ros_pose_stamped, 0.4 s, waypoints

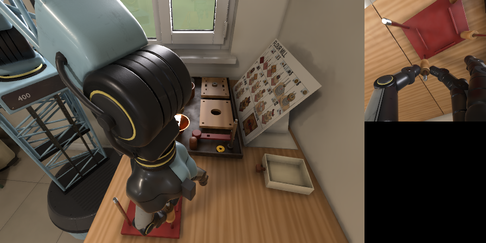R 785 -37 988, 0 1 -100, 0 100 1, 17, tips 0 -22 175, 30 95 177, 0 18 178, -30 95 176. Camera 912 -141 1364, -46 60 -66, 81 59 -3
pose: {position: {x: 0.7851, y: -0.0373, z: 0.9879}, orientation: {x: 0.000, y: 1.000, z: 0.007, w: 0.002}}
gripper: {position: 0.0170}
thumb: {thumb_x: 0.0000, thumb_y: -0.0223, thumb_z: 0.1750}
index: {index_x: 0.0303, index_y: 0.0946, index_z: 0.1767}
middle: {middle_x: 0.0000, middle_y: 0.0180, middle_z: 0.1775}
ring: {ring_x: -0.0303, ring_y: 0.0948, ring_z: 0.1761}

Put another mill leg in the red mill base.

pose: {position: {x: 0.7842, y: -0.0383, z: 0.9768}, orientation: {x: 0.000, y: 1.000, z: 0.007, w: 0.002}}
gripper: {position: 0.0024}
thumb: {thumb_x: 0.0000, thumb_y: -0.0125, thumb_z: 0.1718}
index: {index_x: 0.0303, index_y: 0.0945, index_z: 0.1768}
middle: {middle_x: 0.0000, middle_y: 0.0014, middle_z: 0.1715}
ring: {ring_x: -0.0303, ring_y: 0.0946, ring_z: 0.1762}
